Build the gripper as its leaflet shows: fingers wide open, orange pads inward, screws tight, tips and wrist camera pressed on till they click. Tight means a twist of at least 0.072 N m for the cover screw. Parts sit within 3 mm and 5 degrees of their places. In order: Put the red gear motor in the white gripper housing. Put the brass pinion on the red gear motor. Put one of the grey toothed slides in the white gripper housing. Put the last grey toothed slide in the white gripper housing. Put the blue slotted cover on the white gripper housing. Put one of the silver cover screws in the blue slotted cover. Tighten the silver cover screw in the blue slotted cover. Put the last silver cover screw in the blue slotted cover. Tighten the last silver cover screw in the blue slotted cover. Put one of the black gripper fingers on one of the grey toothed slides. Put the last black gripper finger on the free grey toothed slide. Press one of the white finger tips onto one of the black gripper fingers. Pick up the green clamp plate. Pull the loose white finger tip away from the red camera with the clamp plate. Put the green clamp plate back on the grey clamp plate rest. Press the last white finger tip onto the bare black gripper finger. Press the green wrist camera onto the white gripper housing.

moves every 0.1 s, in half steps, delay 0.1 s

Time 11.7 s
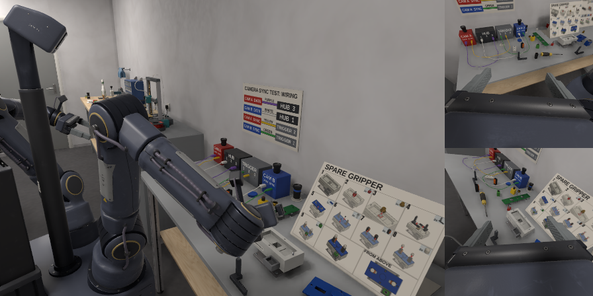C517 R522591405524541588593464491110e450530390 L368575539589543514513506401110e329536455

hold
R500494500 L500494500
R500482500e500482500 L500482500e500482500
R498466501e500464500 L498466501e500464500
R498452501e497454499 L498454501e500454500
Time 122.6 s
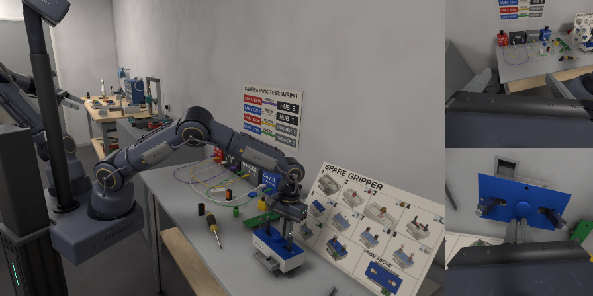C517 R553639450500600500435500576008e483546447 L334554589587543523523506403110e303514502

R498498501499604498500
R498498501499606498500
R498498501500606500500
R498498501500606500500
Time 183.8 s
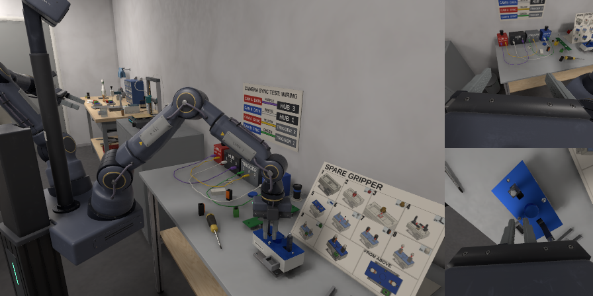C517 R539634442500600500600500502016e478533468 L334554589587543523522505403110e303514502

R498498501502396499500
R498498501502396499500
R498498501500394500500
R498498501500394500500
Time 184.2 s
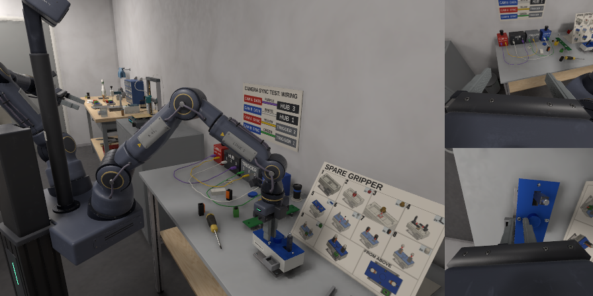C517 R539634442500600500570500571016e477533463 L334554589587543523522505403110e303514502

R498498501500396500500
R497498499502398499500
R497498499502396499500
R500498500500396500500
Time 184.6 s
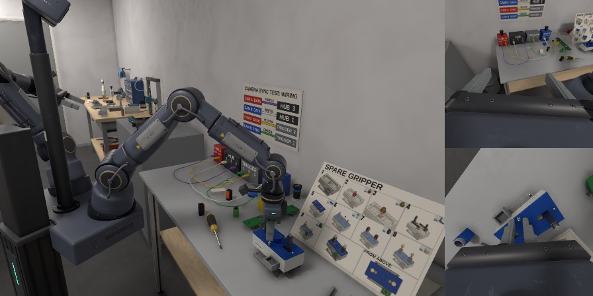C517 R538634442499600501502499600016e475532458 L334554589587543523522505403110e303514502

R500498500499394498500
R498498501500394500500
R498502501500400500500
R498520501500422500500
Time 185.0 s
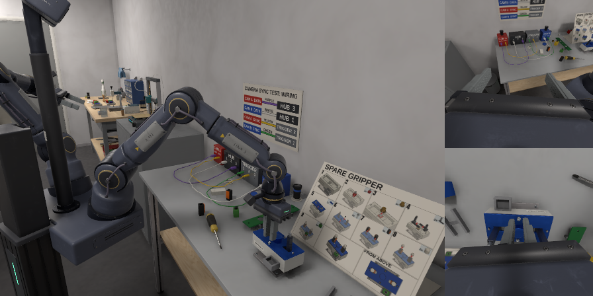C517 R539634442499600500431499573016e474532454 L334554589587543523522506403110e303514502

R498534501502450499500
R498528501500474500500
hold
hold
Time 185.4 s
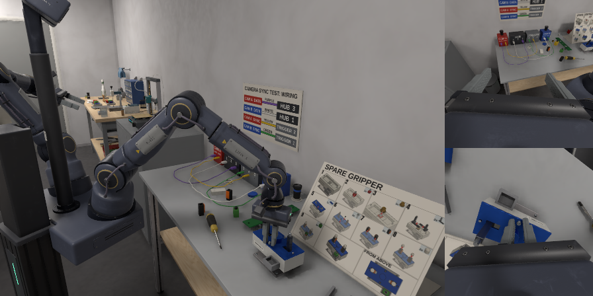C517 R539639442499600500412499547016e476535452 L334554589587544523522506403110e303514502

hold
R498498501502500499485
hold
hold
hold
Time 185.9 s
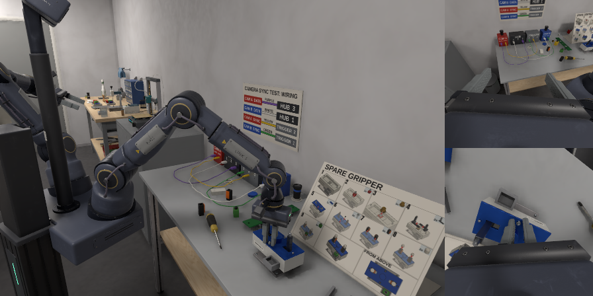C517 R539639442499600501412499547016e476535451 L334554589587543523523506403110e303514502

hold
hold
R498498501500508500500
R498498501498544501500
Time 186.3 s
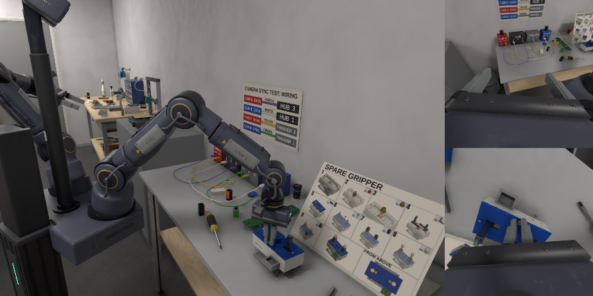C517 R539639442500600501412499547008e476535451 L334554589587544523523506403110e303514502

R498498501498582501500
R498498501500602500500
R498498501500606500500
R498498501498608501500
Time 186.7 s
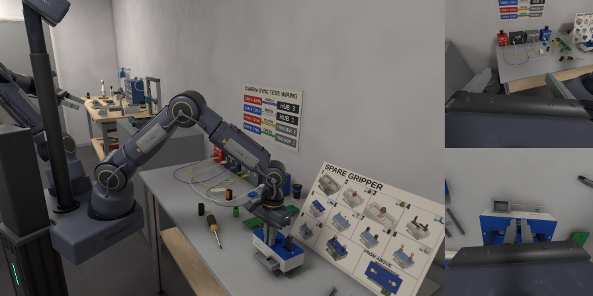C517 R539639442500600501444499583008e477535454 L334554589587544523523506403110e303514502

R498498501498608501500
R497498499500608500500
R497498499500606500500
R497498499500606500500
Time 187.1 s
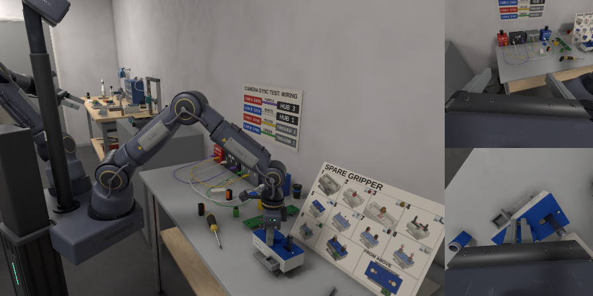C517 R539639442500600501520500598008e478535459 L334554589587544523523506403110e303514502

R497498499498606501500
R497498499498608501500
R497498499498606501500
R497498499500604500500
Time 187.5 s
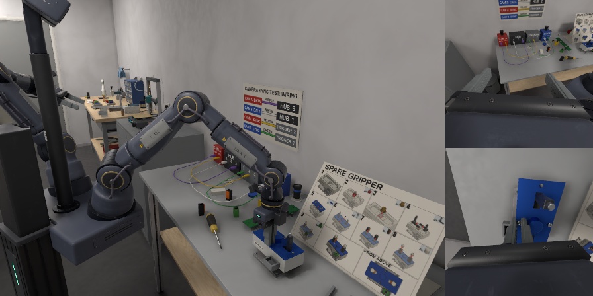C517 R539639442500600500583500556008e479535465 L334554589587544523523506403110e303514502

R497498499500606500500
R497498499498608501500
R497498499498606501500
R497498499500608500500
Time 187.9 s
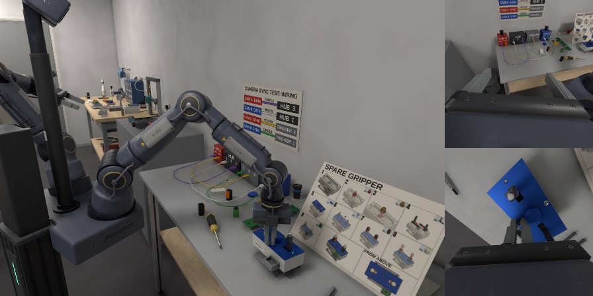C517 R539639442500600500598500483008e480536470 L334554589587544523523506403110e303514502

R496498500500608500500
R496498500498608501500
R496498500499606503500
R496498500499606503500
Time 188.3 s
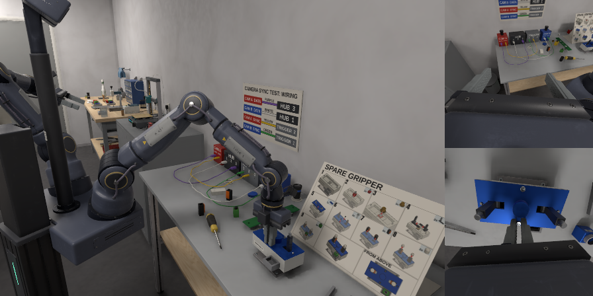C517 R539639442500600500558500418008e482538476 L335554589587544523523506403110e303514502

R496498500500598500500
R496498500500562500500
hold
hold
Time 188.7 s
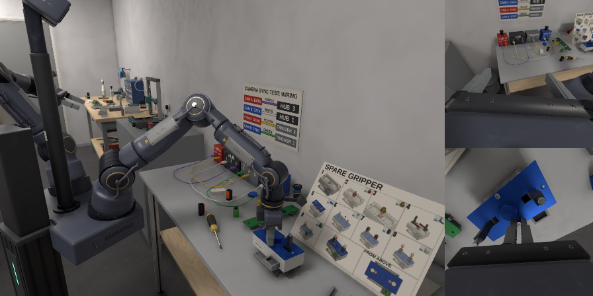C517 R539639442500600501496501400008e483541480 L335554589587544523523506403110e303514502

hold
R496498500498500501514
R496498500498500501507
hold
hold
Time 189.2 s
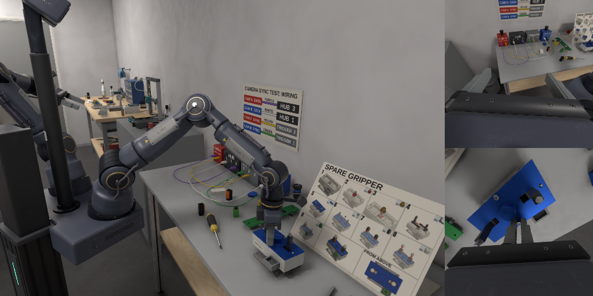C517 R539639442500600500493500400008e483541481 L335554589587544523523506403110e303514502

hold
hold
R500488500500490500500
R500468500500476500500
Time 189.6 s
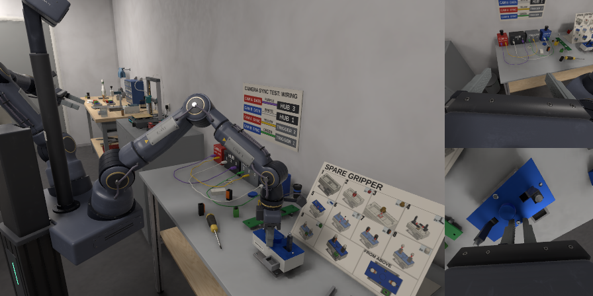C517 R538639442500600500494500400015e483541481 L334554589587543523522505403110e303514502

R498464501502450499500
R498478501502418499500
R498494501500398500500
R498500501500392500500
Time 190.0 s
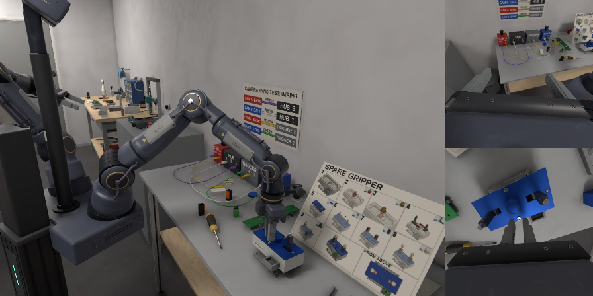C517 R539634442500600500530500404015e480537478 L334554589587543523523505403110e303514502

R498500501500390500500
R497498499500392500500
R498498501500388500500
R497498499502390499500
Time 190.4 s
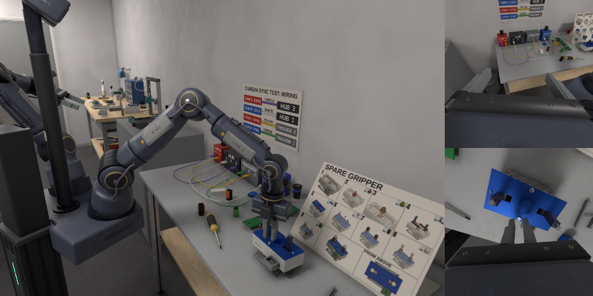C517 R539634442500600500589500454015e479535472 L334554589587543523522505403110e303514502

R498498501502392499500
R500498500500392500500
R500498500500390500500
R497498499500390500500
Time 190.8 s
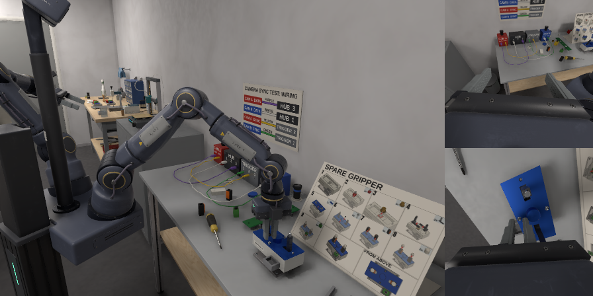C517 R539634442500600500595500532015e477533467 L334554589587543523522505403110e303514502

R497498499500392500500
R498498501502390499500
R498498501502390499500
R498498501500392500500
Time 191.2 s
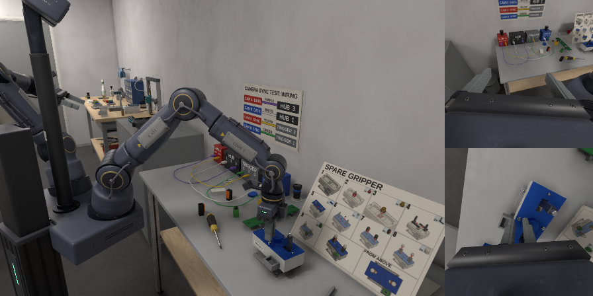C517 R539634442500600500543500590015e476532461 L334554589587543523522505403110e303514502

R498498501500392500500
R498498501500390500500
R498498501500392500500
R498498501502390499500
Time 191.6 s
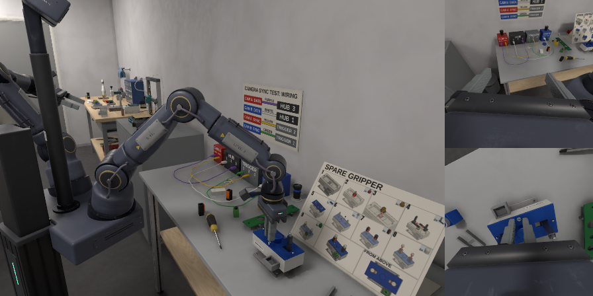C517 R539634442499600500465500594015e475532457 L334554589587543523522505403110e303514502

R500510500502406499500
R499530498499434498500
R498534501500462500500
R498518501500484500500
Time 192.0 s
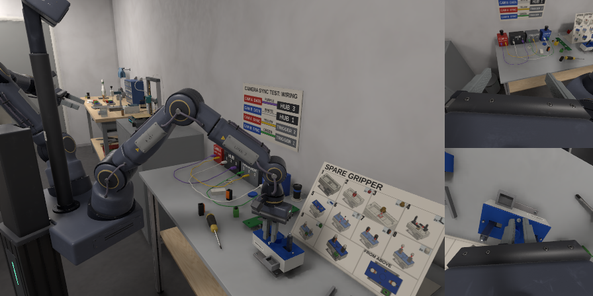C517 R539637442500600500415500552015e475534453 L334554589587543523522506403110e303514502

hold
hold
hold
R498498501500502500485
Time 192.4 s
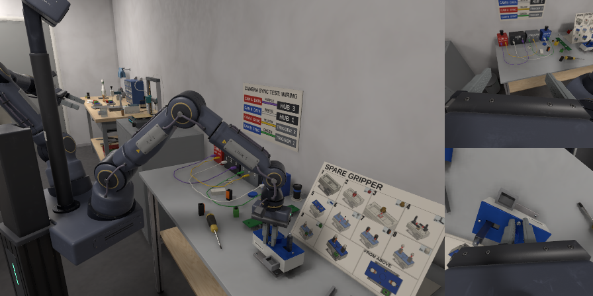C517 R539639442499600500411499546015e476535452 L334554589587543523523506403110e303514502

hold
hold
hold
hold
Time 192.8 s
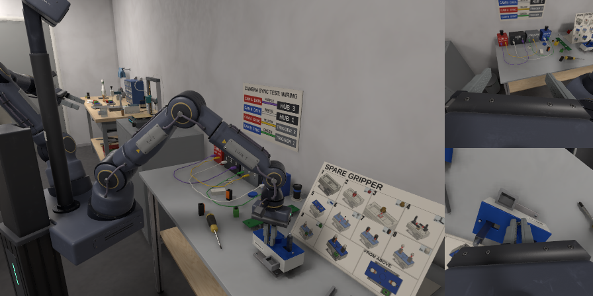C517 R539639442500600500412500547008e476535452 L334554589587543523523506403110e303514502

hold
R498498501500522500500
R498498501500564500500
R498498501500594500500
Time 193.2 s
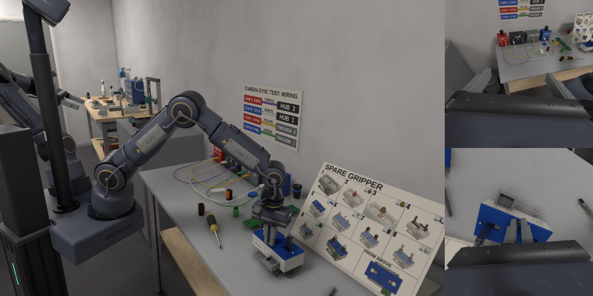C517 R539639442500600500418499557008e476535453 L334554589587543523523506403110e303514502

R498498501500604500500
R498498501500608500500
R498498501498606501500
R498498501498608501500
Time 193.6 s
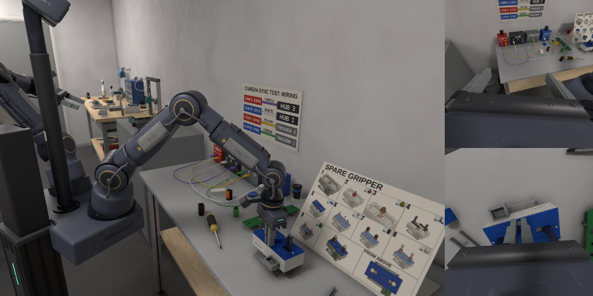C517 R539639442500600501479499598008e477535457 L334554589587543523523506403110e303514502

R498498501500608500500
R497498499500608500500
R497498499500606500500
R497498499500606500500
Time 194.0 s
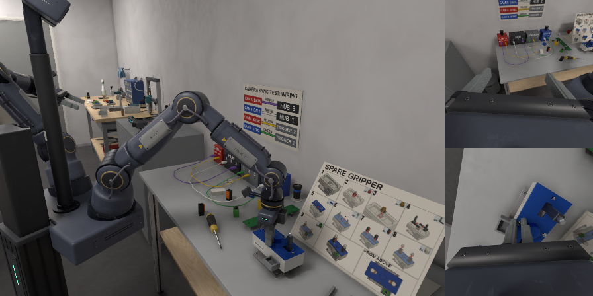C517 R539639442500600500554500584008e478535462 L334554589587544523523506403110e303514502

R497498499500608500500
R497498499498606501500
R497498499498608501500
R497498499500608500500
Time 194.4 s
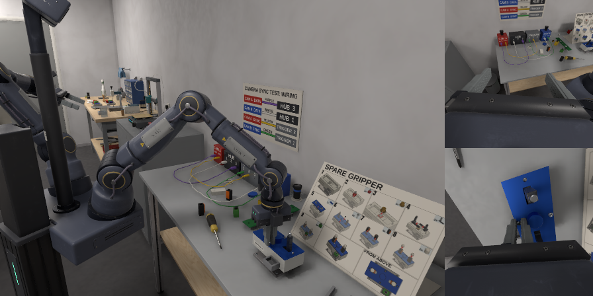C517 R539639442500600500597500522008e480536467 L334554589587544523523506403110e303514502

R497498499500608500500
R497498499501604502500
R496498500499604503500
R496498500498608501500
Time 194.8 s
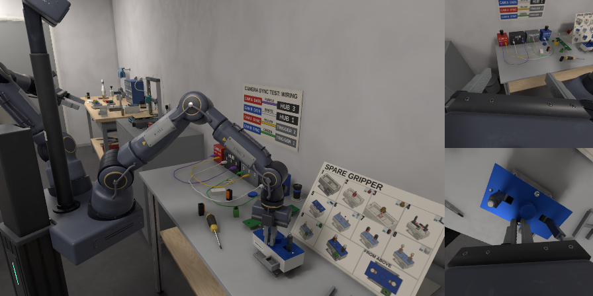C517 R539639442500600501585501448008e481538473 L335554589587544523523506403110e303514502

R496498500498608501500
R496498500500608500500
R496498500498606501500
R496498500499584503500
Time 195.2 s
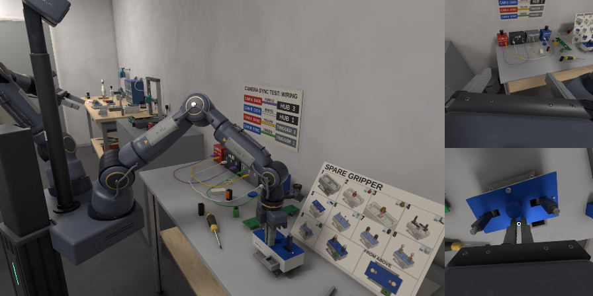C517 R539639442500600501523501403008e483540479 L335554589587544523523506403110e303514502

R496498500501542502500
hold
R496498500500500500500
hold
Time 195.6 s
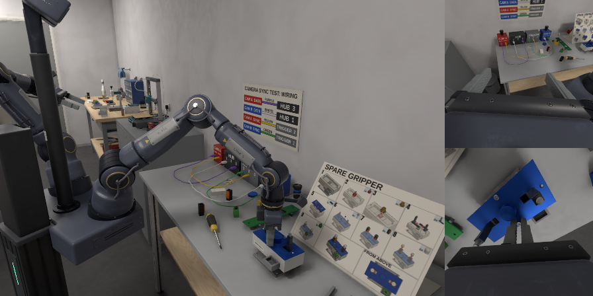C517 R539639442500600501495501400008e483542481 L335554589587544523523506403110e303514502

R496498500500500500515
R496498500500500500507
hold
hold
hold
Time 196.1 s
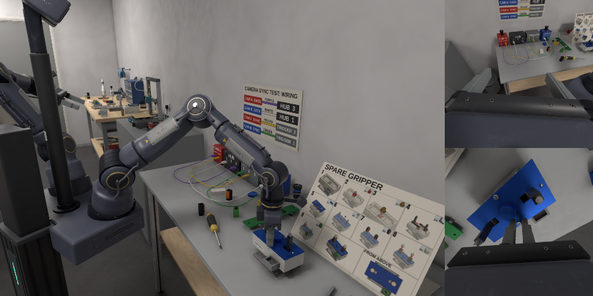C517 R539639442500600501494500400015e483542481 L334554589587544523522505403110e303514502

hold
R498488501500490500500
R500468500500476500500
R500464500500450500500
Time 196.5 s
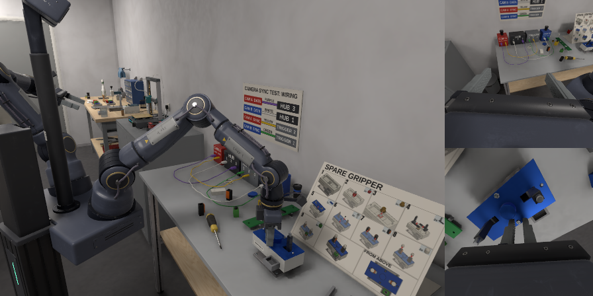C517 R538638442500600500499500400015e483541481 L335554589587544523522505403110e303514502

R498480501500418500500
R497494499500400500500
R498498501500392500500
R497498499500392500500
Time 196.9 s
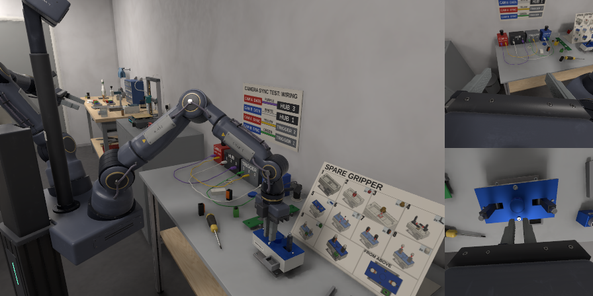C517 R539634442499600500556500417015e480537477 L334554589587543523522505403110e303514502

R498498501502390499500
R500498500502390499500
R500498500502390499500
R498498501500390500500
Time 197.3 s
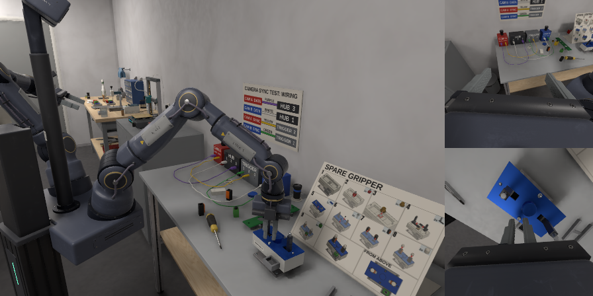C517 R539634442499600500599501483015e479535471 L334554589587543523522505403110e303514502

R497498499500392500500
R497498499500392500500
R498498501502392499500
R498498501502388499500
